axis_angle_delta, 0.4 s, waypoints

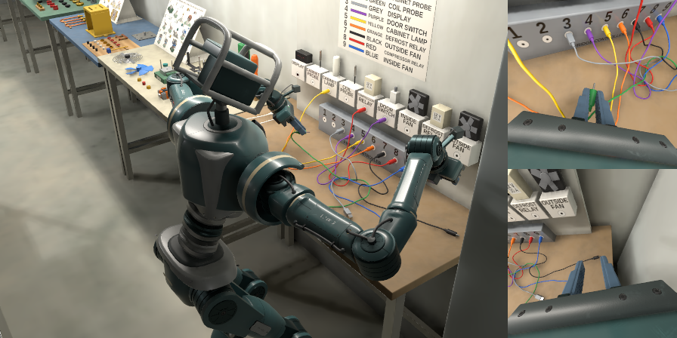R 475 -379 249, 69 15 -71, 22 -98 1, 30. L 483 268 109, 53 -35 -77, -54 -84 1, 12. Base. Camera -543 -1132 1021, 43 73 -53, 85 -52 -4

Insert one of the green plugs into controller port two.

right position: 0.0 0.0 0.0
left position: 8.7 3.8 -1.7; rotation: 0.01 0.00 1.00 31.2; gripper: 0.0
